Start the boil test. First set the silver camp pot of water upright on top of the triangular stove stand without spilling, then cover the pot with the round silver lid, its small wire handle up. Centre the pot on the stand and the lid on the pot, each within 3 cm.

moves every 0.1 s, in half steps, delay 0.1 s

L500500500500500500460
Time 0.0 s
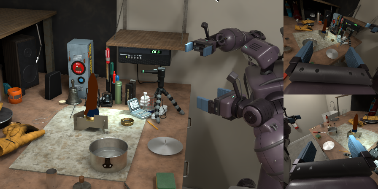C522 R568611670433507426426501567094e666618758 L560612526435507576576495565094e635676462

L487504503498502498460
L467510511498506491460
L440518519497510485500
L419526525496514481500
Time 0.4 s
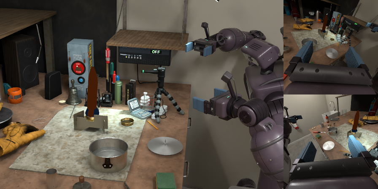C522 R568611670433507426426501567094e666618758 L554614528438511578578492562081e631672460

L405534528493516476465
L399540530492518473500
L394542531492518473500
L392542531494518472500
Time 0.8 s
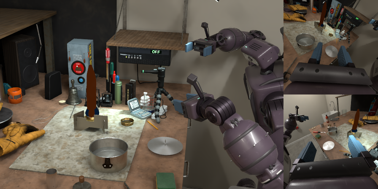C522 R568611670433507426426501567094e666618758 L531622534454526585583479552046e615660457

L395542529494518474500
L400546526494518474500
L404548523489512477500
L410550518480502481500
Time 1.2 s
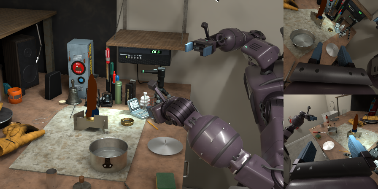C522 R568611670433507426426501567094e666618758 L513630539468536588584467544046e597647459

L417550514473492486500
L420548510468486489500
L416548508466484488500
L413550511464484488500
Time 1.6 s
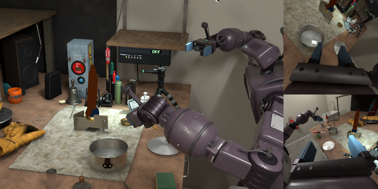C522 R568611670433507426426501567094e666618758 L494641541467559574576471558046e583638464

L415554512463484490500
L426550510467484491500
L439544505473486492500
L454534502479490495500
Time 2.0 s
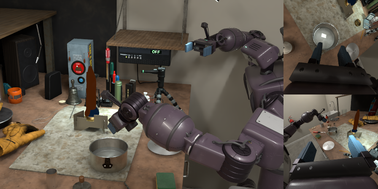C522 R568611670433507426426501567094e666618758 L481650542465574558569478569046e569638473

L462532504480492496500
L460540505479492495500
L452554505475488492500
L444566502469486491500
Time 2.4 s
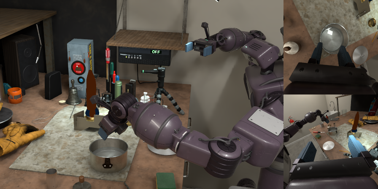C522 R568611670433507426426501567094e666618758 L471660543466584541562487577046e561639480

L447568498467486491500
L457560498471488491500
L469548501479490495500
L481532502486492497500
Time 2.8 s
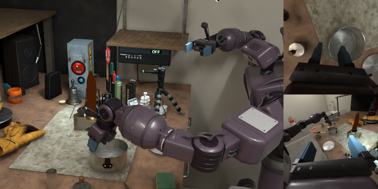C522 R568611670433507426426501567094e666618758 L464671543468592524556498583046e553641490

L491520502492496498500
hold
L500504500
hold
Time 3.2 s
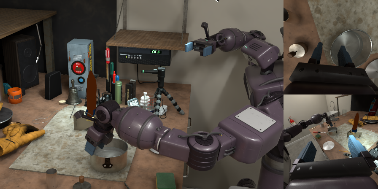C522 R568611670433507426426501567094e666618758 L462673543468593521555500584046e552642491

hold
L507518506
L512538511
L510560510
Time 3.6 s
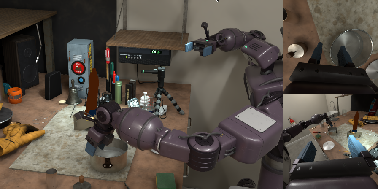C522 R568611670433507426426501567094e666618758 L464677544468593521555500584046e552644491

L501564504
L500552500
L500528498
L500510500
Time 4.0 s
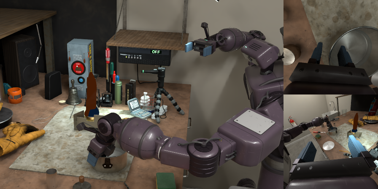C522 R568611670433507426426501567094e666618758 L464687544468593521555500584046e553648491

hold
hold
hold
hold
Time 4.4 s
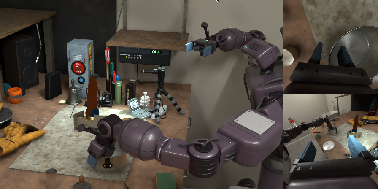C522 R568611670433507426426501567094e666618758 L464687545468593521555500584046e553648491

L500500500500500500460
L500500500500500500460
L500500498500500500460
L500500500500500500460
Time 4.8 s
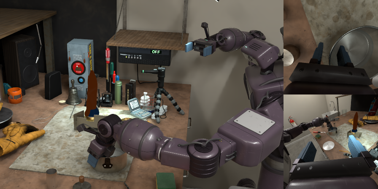C522 R568611670433507426426501567094e666618758 L464687544468593521555500584021e553648491

L500500500500500500472
hold
hold
hold
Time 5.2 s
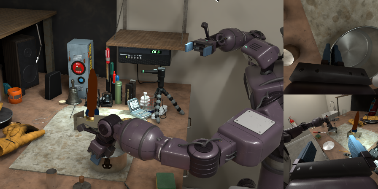C522 R568611670433507426426501567094e666618758 L464687545468593521555500584008e553648491

hold
hold
L500492500
L500478500
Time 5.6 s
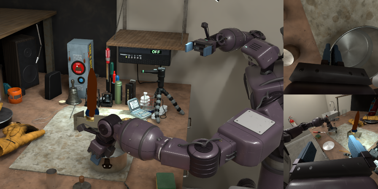C522 R568612670433507426426501567094e666618758 L464687545468593521555500584008e553648491

L498454502
L499430504
L500416510
L496416516
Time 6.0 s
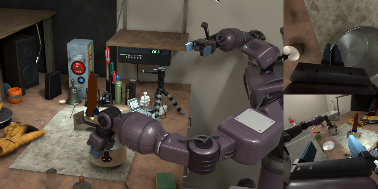C522 R568611670433507426426501567094e666618758 L463676545468593520555501584008e552643491

L493426523
L493444523
L494462519
L495476511
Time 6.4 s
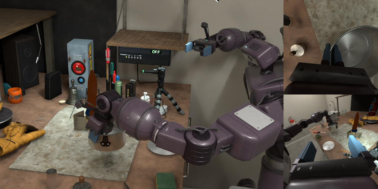C522 R568611670433507426426501567094e666618758 L462664549468593520555501584008e549638495

L498488508
hold
L502496500
hold
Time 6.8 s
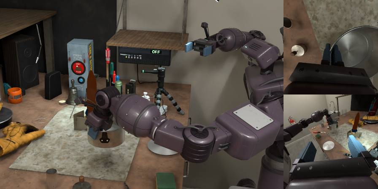C522 R568611670433507426426501567094e666618758 L461663550468593520555501584008e548638496

L502496500505500497500
hold
hold
L496488518502496498500
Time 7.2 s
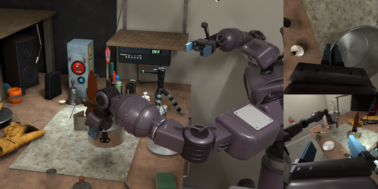C522 R568611670433507426426501567094e666618758 L461663550468593521555500584008e548638496

L491478539502492498500
L485468566502488498500
L481466584500486498500
L477468599502482498500
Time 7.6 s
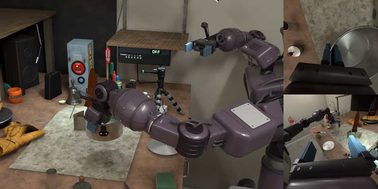C522 R568611670433507426426501567094e666618758 L458658561467593518548500588008e542636505

L478476608502482498500
L474486613502482500500
L472492613502482500500
L470496612502480498500
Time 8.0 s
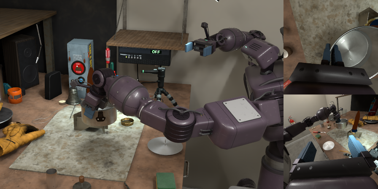C522 R568611670433507426426501567094e666618758 L452656583465593513536500593008e535633525

L469496610502480498500
L472494613502482498500
L477498610502482500500
L483514591504486501500
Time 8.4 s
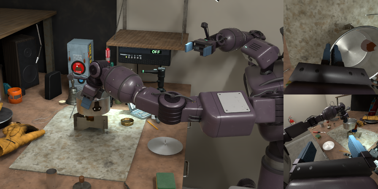C522 R568611670433507426426501567094e666618758 L445656608464593507521501598008e531629552

L489532565504490501500
L492540533
L498536516
L501526504
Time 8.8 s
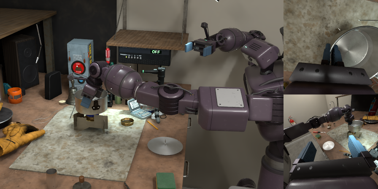C522 R568612670433507426426501567094e666618758 L444664615463593507518500598008e533630563

L503516503
L502506500
L502502500
hold
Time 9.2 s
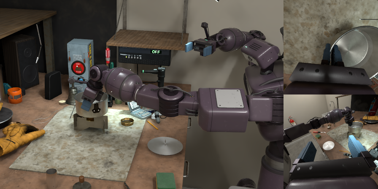C522 R568611670433507426426501567094e666618758 L444665615463593507518499598008e533632563

hold
L500504500498500500540
L500504500498500500540
L500502500498500500540
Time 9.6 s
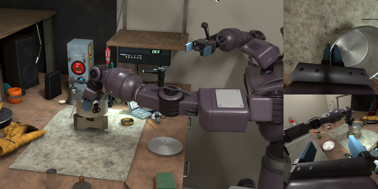C522 R568612670433507426426501567094e666618758 L444665615463593507518500598010e533632564

L498502498500500500540
L500496500500500500531
L502494500
L502482502
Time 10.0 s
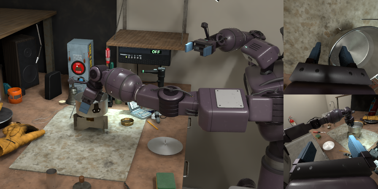C522 R568611670433507426426501567094e666618758 L445665615463593507518500598056e533632564

L500464500
L500436500
L506418499
L526424496500498502500
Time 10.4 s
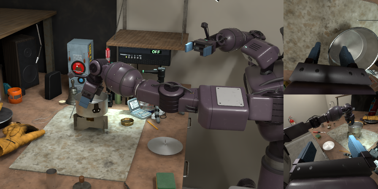C522 R568611670433507426426501567094e666618758 L445654615463593507518500598056e533625565

L548444488e491496432
L564470480500498500500
L575488478502496500500
L587504477
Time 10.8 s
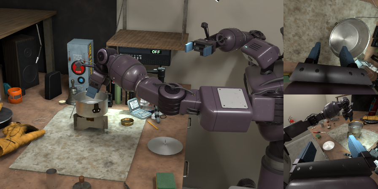C522 R568612670433507426426501567094e666618758 L459646612461592506516500599056e532626549

L598516473500496502500
L605526471500496502500
L609536471500496500500
L607542473500496500500
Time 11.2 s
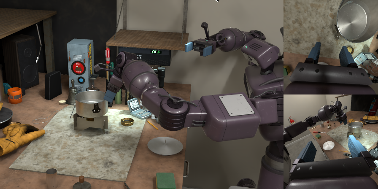C522 R568611670433507426426501567094e666618758 L480651607460591505513500599056e533633531

L603548472500496500500
L602552474500496500500
L602552474500496500500
L602552474500496500500
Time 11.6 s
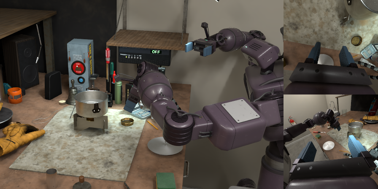C522 R568611670433507426426501567094e666618758 L498660602458591504511500599056e537639518

L600554474500494500500
L598556475500494500500
L598562477500496502500
L592566476500496502500
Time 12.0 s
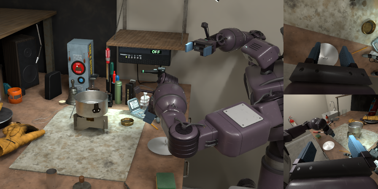C522 R568611670433507426426501567094e666618758 L517671598457590503507500600056e541646511

L577560478
L555548484
L533532491500498500500
L517518496
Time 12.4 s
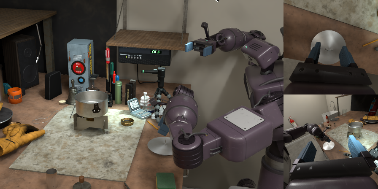C522 R568611670433507426426501567094e666618758 L530681594456590502505500600056e544653507

hold
L502502500
hold
hold
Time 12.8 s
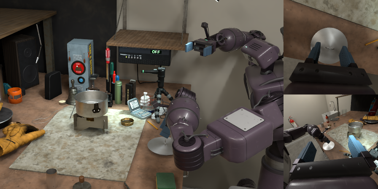C522 R568611670433507426426501567094e666618758 L530681594456590502505500600056e544653507

L500518502
L500536502500502500500
L500550502500504498500
L500548502500504500500
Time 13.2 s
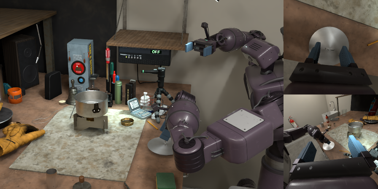C522 R568611670433507426426501567094e666618758 L530689595457590503507500600056e545656507

L499538504
L500524502500502500500
L500512502
hold
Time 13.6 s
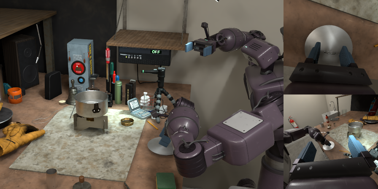C522 R568611670433507426426501567094e666618758 L530693595456590503508500600056e546660507

L500500500
hold
hold
L500500500500500500460
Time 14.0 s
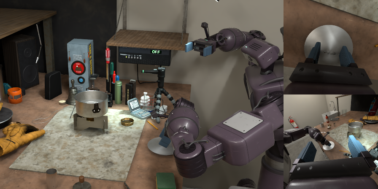C522 R568611670433507426426501567094e666618758 L530693595457590503508500600056e546660507

L500500500500500500460
L500500500500500500460
hold
hold
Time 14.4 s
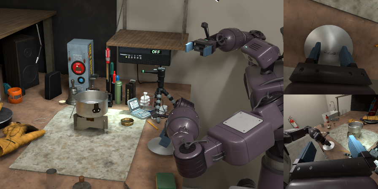C522 R568611670433507426426501567094e666618758 L530693595456590503508500600040e546660507

L500500500500500500460
hold
hold
L500490500
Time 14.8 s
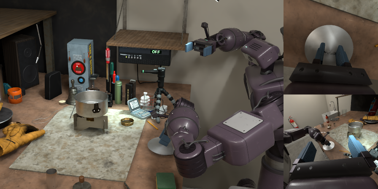C522 R568611670433507426426501567094e666618758 L530693595456590503508500600034e546660507

L500472502
L490450506
L475436513
L463438518
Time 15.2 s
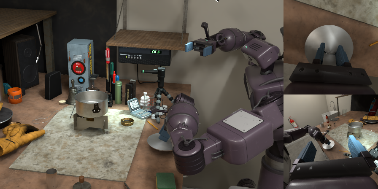C522 R568611670433507426426501567094e666618758 L527683596456590503508500600034e544655508

L461450520
L467466517
L477478511
L488488506
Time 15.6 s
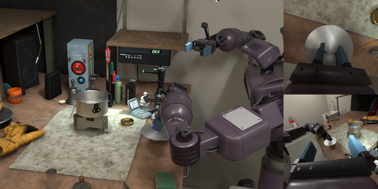C522 R568611670433507426426501567094e666618758 L521677599457590503508500600034e541651512

L496496501
hold
hold
L490486506
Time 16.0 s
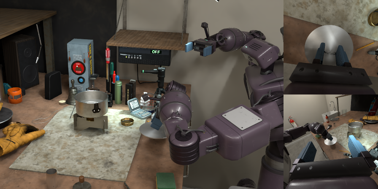C522 R568611670433507426426501567094e666618758 L521676599457590503508500600034e541651512

L477472513500502500500
L454452522
L439440525500504500500
L426428528500506500500
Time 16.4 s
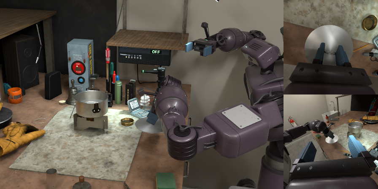C522 R568611670433507426426501567094e666618758 L512668603457590504510500600034e538646516

L423426532500506500500
L422424536502506502500
L419424539502506502500
L415428540
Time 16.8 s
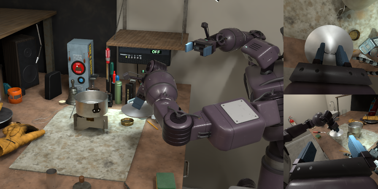C522 R568611670433507426426501567094e666618758 L496653610457590506514500599034e535637526

L408438543500504500500
L405454546500506502500
L403470548500506502500
L400484551500506502500
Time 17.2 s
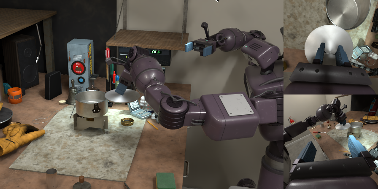C522 R568611670433507426426501567094e666618758 L475642620458590508518500598034e532629540

L398494551502506502500
L407498547
L419500539502504502500
L430500535500504502500
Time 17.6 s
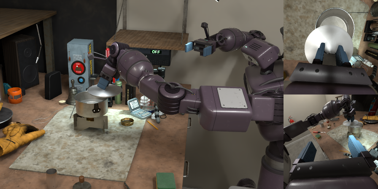C522 R568611670433507426426501567094e666618758 L457642628458590510522499598034e532624559

L442510530
L452520524500502502500
L459530517
L475536511
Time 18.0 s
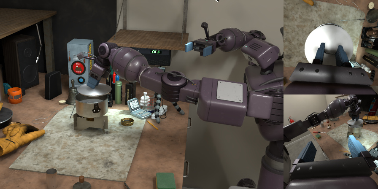C522 R568611670433507426426501567094e666618758 L447646632458590510523500597034e536620578

L490538508
L496534499
L498524498
L500512498
